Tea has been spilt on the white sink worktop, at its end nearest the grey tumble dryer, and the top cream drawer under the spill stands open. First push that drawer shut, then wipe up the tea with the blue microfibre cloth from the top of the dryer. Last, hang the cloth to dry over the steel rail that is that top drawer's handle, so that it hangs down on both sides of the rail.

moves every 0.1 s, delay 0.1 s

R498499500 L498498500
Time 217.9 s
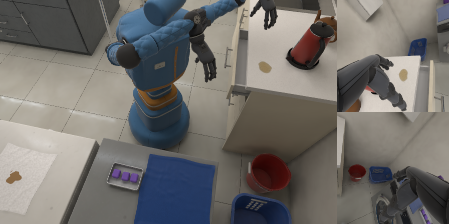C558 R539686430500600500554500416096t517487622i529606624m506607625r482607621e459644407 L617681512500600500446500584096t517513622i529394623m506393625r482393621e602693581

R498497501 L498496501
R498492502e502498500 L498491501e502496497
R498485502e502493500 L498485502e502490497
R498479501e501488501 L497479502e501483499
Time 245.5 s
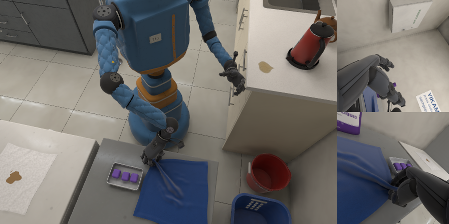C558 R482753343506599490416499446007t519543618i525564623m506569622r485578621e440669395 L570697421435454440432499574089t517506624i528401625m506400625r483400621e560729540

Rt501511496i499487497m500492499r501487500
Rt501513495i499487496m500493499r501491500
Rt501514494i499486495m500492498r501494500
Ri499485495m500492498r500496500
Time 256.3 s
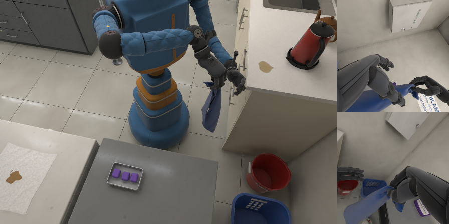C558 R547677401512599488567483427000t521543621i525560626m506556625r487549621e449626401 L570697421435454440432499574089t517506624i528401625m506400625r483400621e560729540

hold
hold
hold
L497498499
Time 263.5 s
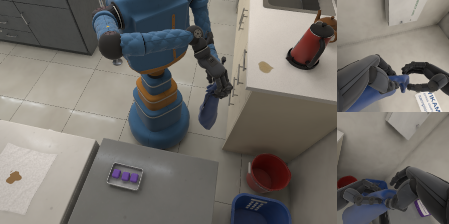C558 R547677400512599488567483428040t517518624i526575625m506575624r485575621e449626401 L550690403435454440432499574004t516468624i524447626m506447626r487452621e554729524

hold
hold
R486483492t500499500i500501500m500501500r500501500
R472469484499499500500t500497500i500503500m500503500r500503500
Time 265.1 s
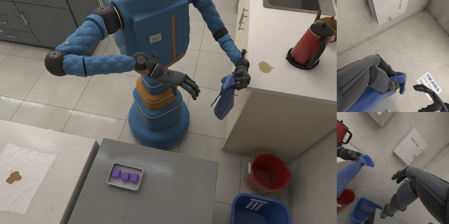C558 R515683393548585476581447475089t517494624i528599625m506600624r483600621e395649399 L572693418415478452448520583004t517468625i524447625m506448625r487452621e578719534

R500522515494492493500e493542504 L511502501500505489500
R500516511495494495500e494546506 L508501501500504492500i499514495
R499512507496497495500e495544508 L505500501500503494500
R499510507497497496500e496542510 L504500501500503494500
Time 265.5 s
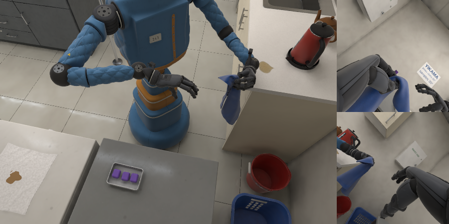C558 R515691398557578475578438487089t517494624i528599625m506600624r483600621e391667402 L576695418410490457456526586004t516469625i524448625m506448625r487452621e582715531

R499510507497497496500e497541513 L505500502500503494500i499514495
R499511506496497496500e497537514 L506500502500502494500t502475492m500507497
R499513508496496496500e498538517 L506500501500503494500
R500517510495495494500e497542522 L508500501500504492500
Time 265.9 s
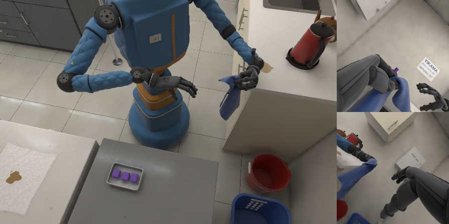C558 R515695400562574474575434494089t517494624i528599625m506600624r483600621e390680406 L578696419408497461462529588004t516469625i524449625m506448625r487452621e585713530

R499521511494494493500e497541526 L509501501500505490500
R499523513495494493500e497536527 L511502501500506488500m500507496
R500525513497495493500e498530525 L513502502499506485500
R501524513501496493500e500524521 L515502502499507484500
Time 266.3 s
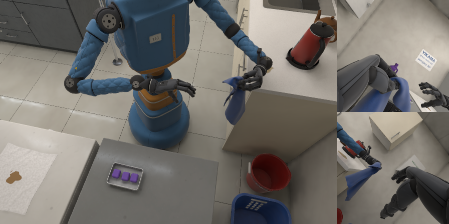C558 R515704405572565474568427505089t517494624i528599625m506600624r483600621e388697417 L583698419406512468474534590004t517469625i524449625m506449625r487452621e589708525

R501521511506498495500 L515503501500508484500m500507497
R502517508511500497500 L515503501500508484500
R503514505515502498500 L514503502500508484500
R503512505517503499500 L514502502500508484500
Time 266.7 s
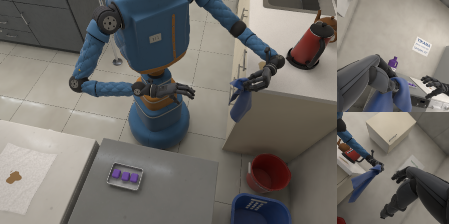C558 R517714409577562485562422494089t517494624i528599625m506600624r483600621e389707426 L591701420409537480496539592004t517469625i524449625m506449625r487452621e595696516

R503512505517503500500 L514502501500507483500
R503512504517503500500 L513502501500507483500
R503512504517503499500 L513503502500508484500t502474491
R503512504517503499500 L513503502500508484500
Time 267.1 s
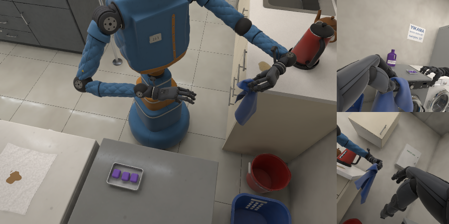C558 R518720411577564496561425474089t517494624i528599625m506600624r483600621e390711429 L597703420418556489513538592004t517469625i524449625m506449625r487452621e596689509

R503512504518503499500 L513503502500508483500
R503511504518503499500 L513503502500508483500
R503512504517503500500 L513503502500507484500
R503512505517503500500 L512504505500506484500
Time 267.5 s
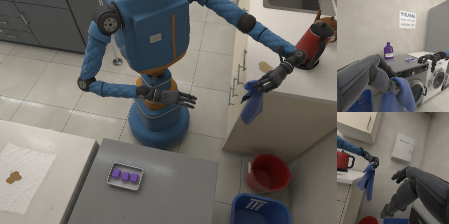C558 R520725412577562510559435452089t517494624i528599625m506600624r483600621e393715433 L604706421433574498533532589004t517469625i524449625m506449625r487452621e596677500

R502512504517504500500 L513508512501503484500
R503512505517504499500 L516513519503499486500
R503512505517503499500 L518518525503495487500
R503513504517503499500 L518520529503493488500
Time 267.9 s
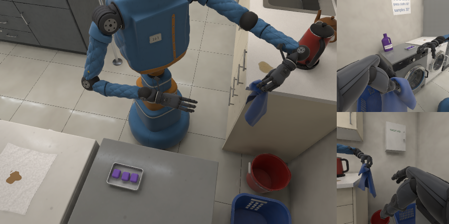C558 R522731415579557523555450433089t517494624i528599625m506600624r483600621e395719438 L611712427451587502540521589004t517469625i524449625m506449625r487452621e599675502

R503513504517503500500 L518521531504492488500e514512543
R503512504517503500500 L519521530504491488500
R502512504517503499500 L519521530503491488500
R502513504517503499500 L518521530503492489500
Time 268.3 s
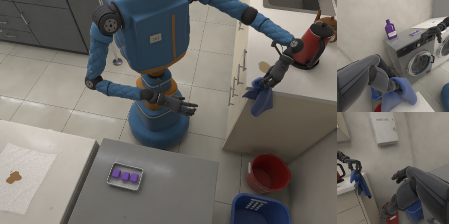C558 R523737417580549533552470420089t517494624i528599625m506600624r483600621e398722442 L621722440468595502531509595004t517469625i524449625m506449625r487452621e605681522

R503513505517503500500 L517520530503493490500
R503513505518503500500 L515517530503494491500
R502513504518503499500 L512513531502496494500
R501510503514503499500 L509509532501498497500
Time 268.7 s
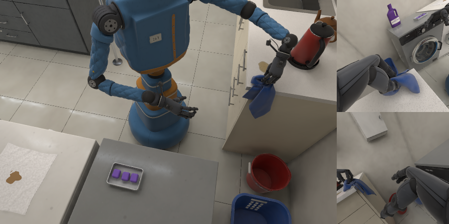C558 R525744419583537543548495412089t517494624i528599625m506600624r483600621e401725445 L629732454482598503522501598004t516469625i524449625m506449625r487452621e607683541

R500504502 L507507532
L506505533
L506504534
L506504535501500500500e500490525
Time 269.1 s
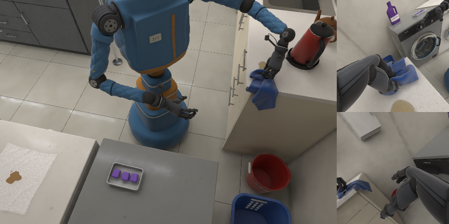C558 R525745419583534543546500411089t517494624i528599625m506600624r483600621e401725446 L633733468483599503521501598004t516469625i524449625m506449625r487452621e606681553

L507503536
L507503537
L506503537
L506503537
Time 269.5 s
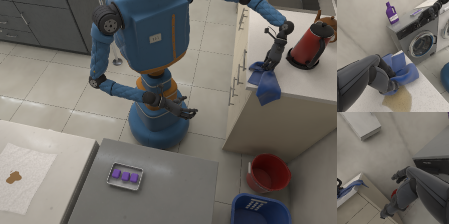C558 R525745419583534543546500411089t517494624i528599625m506600624r483600621e401725446 L636734481484599503521501598004t516469625i524449625m506449625r487452621e606676561

L506503537
L507503537
L507503537
L507503537
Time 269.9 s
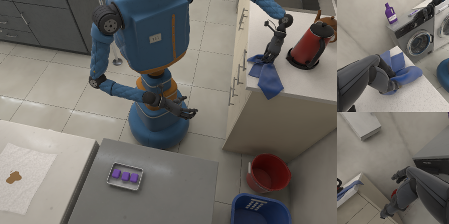C558 R525745419583534543546500411089t517494624i528599625m506600624r483600621e401725446 L639734496484599503521501598004t516469625i524449625m506449625r487452621e605670571

L506503538
L506503538
L506502538
L506503537
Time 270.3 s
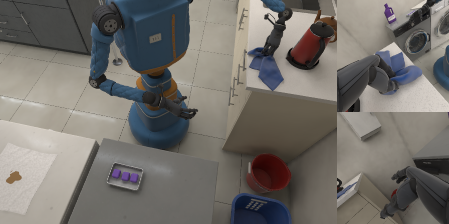C558 R525745419583534543546500411089t517494624i528599625m506600624r483600621e401725446 L642734512484599503521501598004t516469625i524449625m506449625r487452621e603662577

L506503537
L507503538
L507503538
L506502538
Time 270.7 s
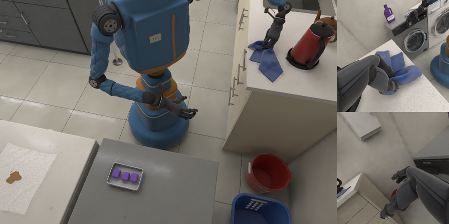C558 R525745419583534543546500411089t517494624i528599625m506600624r483600621e401725446 L646734529484599503521501598004t516469625i524449625m506449625r487452621e602653580

L505503538
L504503531
L501502517
hold
